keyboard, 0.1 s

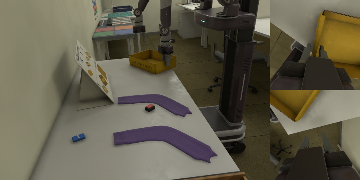R 7 426 1708, 1 100 0, -100 1 0, 47. L 167 504 1367, 0 100 0, -60 0 80, 32. Base. Camera 556, -4 45 89, 100 8 0

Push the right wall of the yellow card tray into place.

L> x5
